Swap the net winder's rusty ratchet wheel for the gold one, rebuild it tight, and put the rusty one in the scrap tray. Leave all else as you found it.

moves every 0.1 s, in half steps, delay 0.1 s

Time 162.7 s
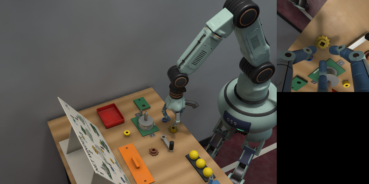C541 R540758508500600500423500436031t500476647i520512647m480512646e595629521

hold
R499518498
R497536499
R497542499
R499540498
R499536498
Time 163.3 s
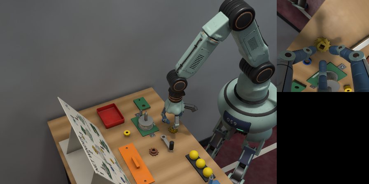C541 R540765507500600500423500436031t500476647i520512647m480512646e589633519

R500530500
R500516500
hold
hold
hold
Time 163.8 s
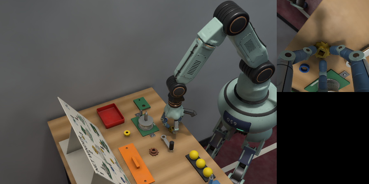C541 R540770507500600500423500436031t500476647i520512647m480512646e586635518

R500502500
R500506500
R500508500
R500510500t500501499
R500510500
R500500500
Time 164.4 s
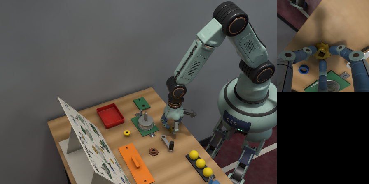C541 R540771507500600500423500436031t500477646i520512647m480512646e585636517

Ri499499499
hold
R500500500
hold
Rt500500501
Rt500504500m504498500
Rt500505500i501500500
Rt500501500i499500500m501500500
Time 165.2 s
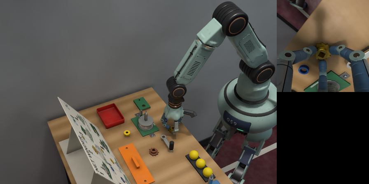C541 R540771507500600500423500436029t500478647i520512646m480511647e586636517

Rt500505498i492496498m507496497
Rt500510495i486492494m512493493
Rt500509496i488493495m511493494
Rt500507497i493494496m505497497
R500496500t500508497i491492495m506496497
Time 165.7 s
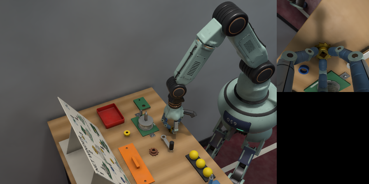C541 R540771507500600500423500436021t500481646i517511646m486508644e586636517

R500484500
R498466501
R496432500498506501500
R489402501498514501500
R476396507500516500500t500509496i490490494m508496496
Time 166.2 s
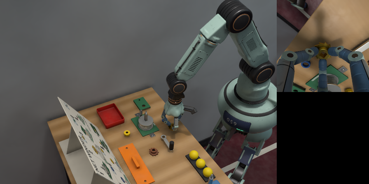C541 R539760507500600499421499439021t500481646i517511646m485508644e595629521

R456404511502516499500t500510495i488489493m510495495
R430430514502516499500t500512495i487489492m511494495
R410456519500518500500
R400484522500516500500m510494495
R404504522500514500500i487489492
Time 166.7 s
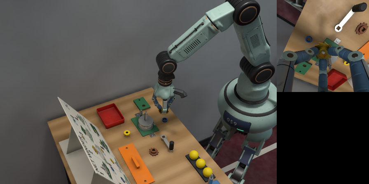C541 R522740511500600500412500452021t500481646i517510646m486508644e591630524

R425520517500512500500
R450526512501510502500
R476518507
R494506501
hold
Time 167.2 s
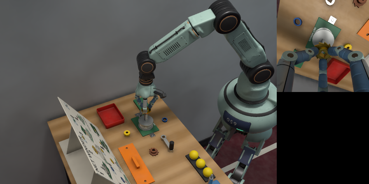C541 R508745515500600500408500460021t500481646i517510646m486508644e581637524

hold
hold
Rt500512494i487488492m509494495
R500500500500494500500
R500500500500482500500
R500500500499480498500
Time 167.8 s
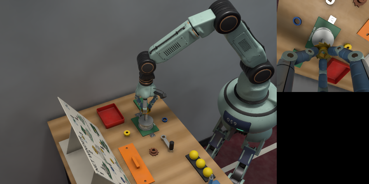C541 R508745515499600500410500457021t500481646i517510646m486508644e581637524

hold
hold
hold
R500500500
R497504499
R497506499i487487491
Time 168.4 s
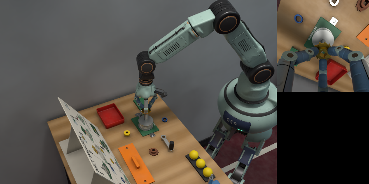C541 R508745515500600500413500450021t500481646i517510646m486508644e581637524

R500510500
R503510501
R500510500
R500510500
R500510500
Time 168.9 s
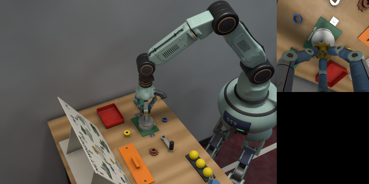C541 R508748515500600500413500450021t500481646i517509645m486508644e580638524

R500510500i487488492m508494496
R500510500
R500512500
R500512500
R500510500
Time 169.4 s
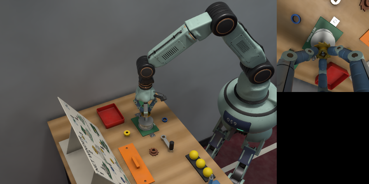C541 R508751515500600500413500450021t500481646i517509646m486508645e578639524

R500510500
R500510500
R500510500
R500510500
R500512500
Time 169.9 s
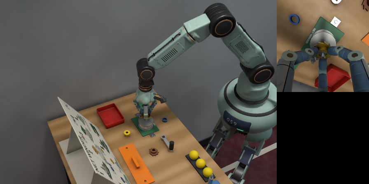C541 R507754515500600500413500450021t500481646i517509646m486507645e577640523

R500512500
R500512500501500502500
R500510500
R500510500i487487492m507494496
R500510500
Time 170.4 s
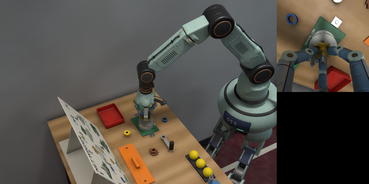C541 R507757515500600500413500450021t500481646i518509646m486507645e576641523

R500510500
R500510500
R500510500
R500510500
R500512500
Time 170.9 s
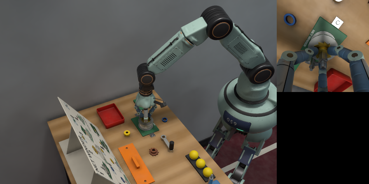C541 R507760515500600500413500450021t500481646i518509646m486507645e575643523

R500508500
R500504500
hold
hold
R500500500m506495497
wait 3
R500502500t500508497i492492495m504497498
R500504500t500501500i499499500m501499500
Rt500498500i501501500m498501500
Rt500497500i502501500m498501500
hold
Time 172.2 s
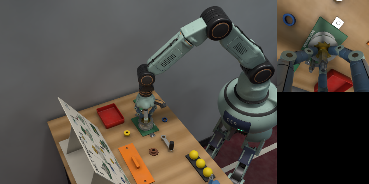C541 R507761515500600500413500450025t500479645i519510645m484509645e574643523

R500504500
hold
R500502500
R500492500t500498501i502500501
R500468500
R500442500i501500500m498501500
R500428500i500501500m497502501
R499430514499504498500t500491500i507505500m489507501
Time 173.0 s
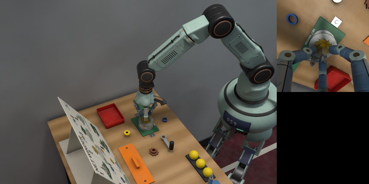C541 R507752515499600500413499450028t500477646i521510646m483509645e579638524

R493444548499516498500t500479500i518511500m479512501
R487462579500528500500t500478500i519512500m479512500
R488480596500530500500t500485500m485509500
R488496601502530499500
R486512602502532499500
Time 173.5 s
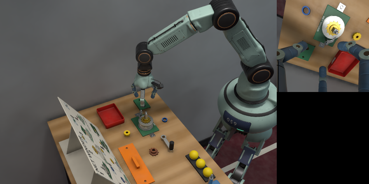C541 R505741533500600499405499468076t500454647i539523646m460523646e581636532

R487532595502532499500
R490556579500532500500
R493576557501530502500
R496586534503528501500
R498582517502522499500
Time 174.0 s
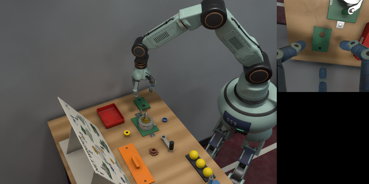C541 R503754554500600499400500497079t500453647i541524646m459524646e571643540

R499570507500512500500
R501546502501504502500
R502522499
hold
hold
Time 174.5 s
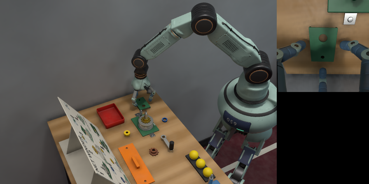C541 R503768555500600500400500506079t500453647i541524646m459524646e566648541

R499504498500502500500
R499510498
R499518498500502500500
R500524500
R502518499
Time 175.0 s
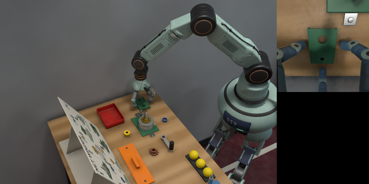C541 R503771555500600500400500507079t500453647i541524646m459524646e565650541

hold
hold
Rt500505500i496497500m504498500
hold
Rt500505500i496498500m504498500
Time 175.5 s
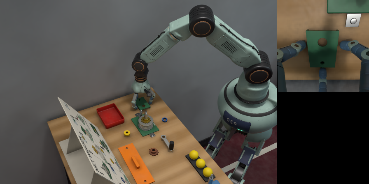C541 R503772555500600500400500507075t500455647i539522646m460523646e564650541

Rt500505500i496498500m504498500
Rt500505500i496498500m504497500
Rt500501500i500500501m504498500
Rt500499500i501500500m504498500
Rt500504499i496497499
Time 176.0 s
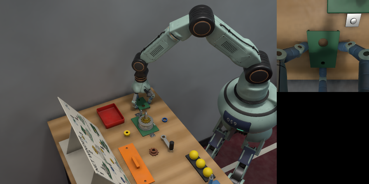C541 R503772555500600500400500507067t500459647i536522647m465521646e564650541

Rt500508498i491494498m505497499
Ri492495499m506496499
hold
R500496500t500506499
R500480500
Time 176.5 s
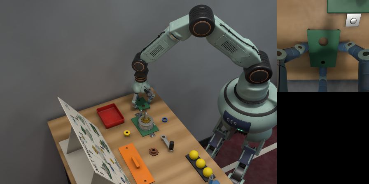C541 R503772555500600500400500507063t500461646i535521647m467519646e564650541

R500458500
R500428496
R499402489
R501398474
R504404454500498500500
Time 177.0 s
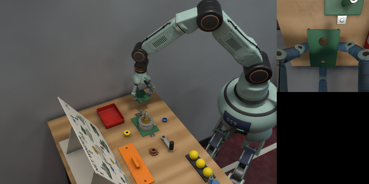C541 R503752552499600500400499507063t500461646i535521647m467519646e574640539

R504432426
R507460407
R506486398
R507502402499498498500i493494498m506498498
R506518425
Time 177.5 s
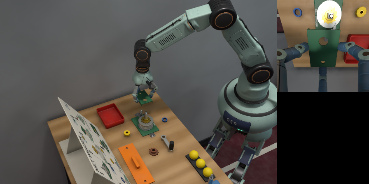C541 R504742528500600501400500506063t500461646i535521647m467519646e580637529

R505526451
R502518476
hold
hold
hold
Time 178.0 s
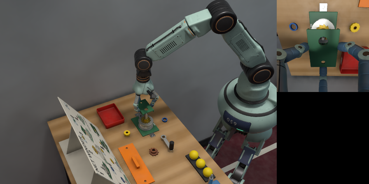C541 R505746522500600500400500506063t500461646i535521647m468520646e579638526

R500502500
R499504503500502500500
R500508504500504500500
R501510502
R502510499m504497499
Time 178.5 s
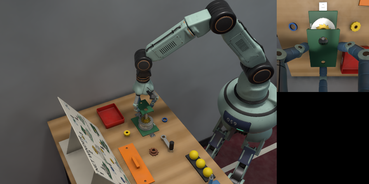C541 R505747522500600500400500507063t500461646i535521647m468520646e578638527

R500510500
R500510500
R500510500
R500510500
R500510500
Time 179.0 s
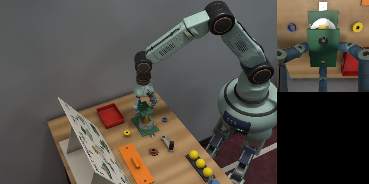C541 R505750522500600500400500507063t500461646i535521646m468519646e577639526

R500510500
R500510500
R500510500
R500510500
R500512500
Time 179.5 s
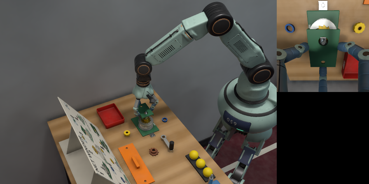C541 R505753522500600500400500507063t500461646i535521646m468519646e576640526

R500512500
R500510500
R500508500
R500510500
R500510500
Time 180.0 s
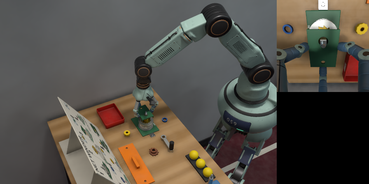C541 R505756522500600500400500507063t500461646i535521646m468519646e575642526

R500510500
R500510500
R501510502
R501510502
R500510500
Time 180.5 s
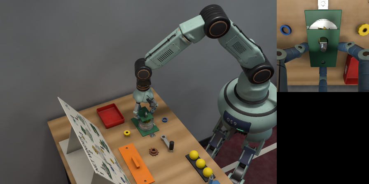C541 R505759522500600500400500507063t500461646i535521646m468519646e573643526

R502512499
R502508499
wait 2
Rt500503500i497497500m502498500
Rt500499500i500499500m501500500
R500502500t500498500i502501500m498501500
Rt500496500i503502500m496502500
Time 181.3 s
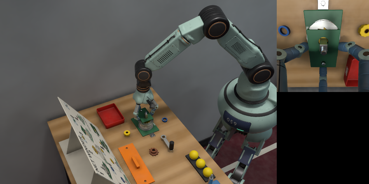C541 R505760522500600500400500507065t500459647i536522647m467520646e573643526

Rt500493500i506503500m492504500
Ri505502500
Ri503501500
Rt500499500
hold
R500498500
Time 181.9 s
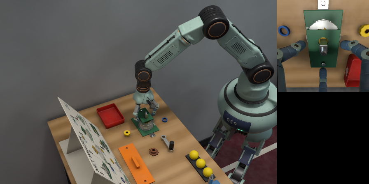C541 R505760522500600500400500507079t500453647i541524647m459524646e573644526

R500484500
R500462500
R500442500
R500432500
R511436487t500512500i490494500m510494501
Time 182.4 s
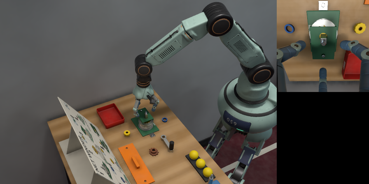C541 R505749522499600500400499507079t500453647i541524647m459524646e578639526

R533450461
R551466436t500512500i490494500m510494500
R560482427t500511500i489494500m510494500
R563500425499498498500t500503499i496498499m504497499
R562514426t500506499i492496498m508495498
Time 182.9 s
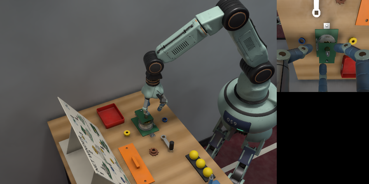C541 R518741506500600500400500507046t500470646i527516647m473516647e589632522

R555532434t500501500i499499500m501499500
R542550449500498500500t500505499i495497499m504498499
R529558465t500501501i499499501m500500501
R515554482t500502500i497498500m503498500
R504536495t500498501i501501501m499501501
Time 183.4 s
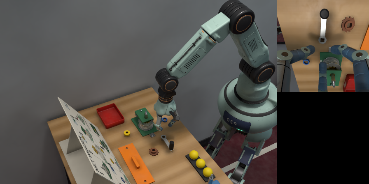C541 R528754494500600500400500506038t500473646i523513646m476513646e589634516

Rt500499500i501500500m500500501
R500502500
hold
hold
R498512501500504500500
R497526502500506500500
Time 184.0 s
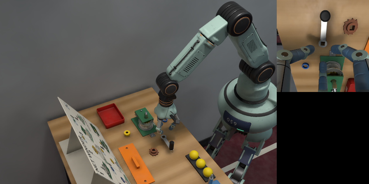C541 R528756494500600500400500506039t500472646i524513646m476514647e588635515

R496532500500508500500
R496532500500508500500
R498530501
R500528500
R500526500
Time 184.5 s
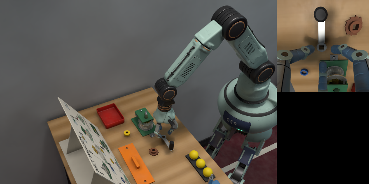C541 R527764494500600500401500511039t500472646i524513646m476514647e583639513

R500524500500500500500
hold
hold
R500500500
hold
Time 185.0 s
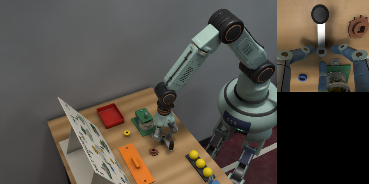C541 R527768494500600500401500511039t500472646i524513646m476514647e581641513

hold
hold
R500514500
R500526500t500505500i496498500m505497499
R499520498
Rm505497499
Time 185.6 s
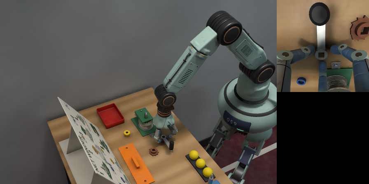C541 R527772494500600500401500511033t500476646i521512646m480512647e579643512

Rt500505500i496498500m504498500
Rm504498500
Rt500505500i496498500m504498500
Rt500505500i496498500m504498500
Rt500501500i500501500m501499500
Rt500506497i493496496m508495496
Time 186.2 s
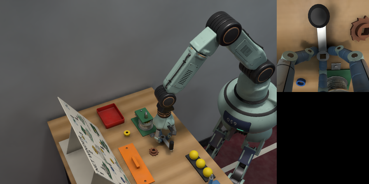C541 R527772494500600500401500511023t500481647i518510647m484510647e579642512

Rt500512494i485491492m515490491
Rt500516491i480488488m520488487
Ri481489489
Rt500515492
Rt500515493
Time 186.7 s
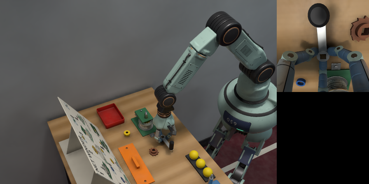C541 R527772494500600500401500511020t500482646i516510646m485509646e579643512

hold
R500496500
R500482500
R500460500
R498432504
R494410506500498500500
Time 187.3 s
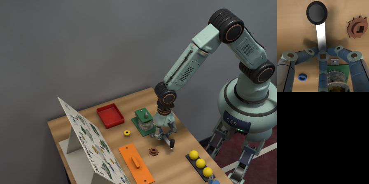C541 R527764494500600500401500511020t500482646i516509646m486509645e584638514

R487402514500496500500
R477408524499496498500m518489489
R460428543499496498500
R446452558
R438480565502496499500
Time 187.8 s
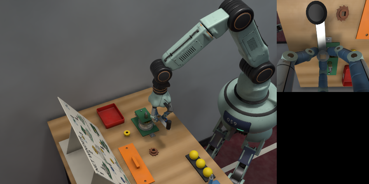C541 R519742503500600499400500508020t500482646i516509646m486509645e589632521

R440502564
R452518550500498500500
R472524532
R488518516m517488490
hold
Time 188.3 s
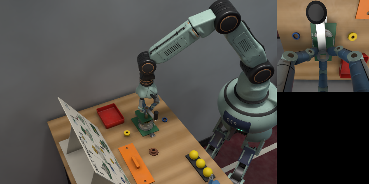C541 R508745515500600500400500506020t500482646i516509646m486509645e581637524

R500500500
hold
hold
R500502500500506500500
R499506498500512500500
R499508498500510500500
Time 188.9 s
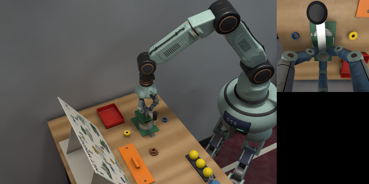C541 R508746515500600500401500511020t500482646i516509646m485509646e581637524

R500510500
R500510500
R500510500
R500510500
R500510500
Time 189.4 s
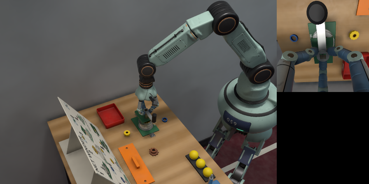C541 R508749515500600500401500512020t500482646i516509646m485509646e579638524

R500510500
R502512499
R502512499
R500510500
R500510500
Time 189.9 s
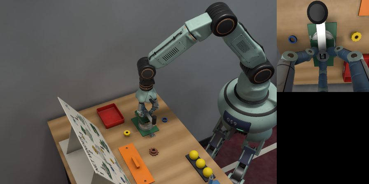C541 R508752515500600500401500512020t500482646i516509646m485509646e578639523

R500510500
R500510500
R500510500
R500510500
R500512500
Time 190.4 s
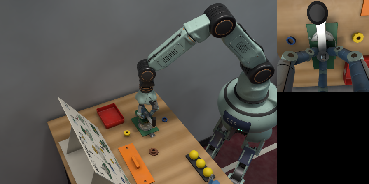C541 R508755515500600500401500512020t500482646i516509646m485509646e577640523

R500512500
R500510500
hold
hold
R500500500t500516492i483488489
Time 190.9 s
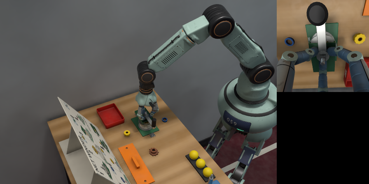C541 R508757515500600500401500512020t500482646i516509645m485509646e576641523

hold
hold
hold
R500500500
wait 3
Ri483489490m516489491
Rt500508497i492495496m508495496
R500502500t500499500i500500501m500500501
R500504500t500498500i502501500m498501500
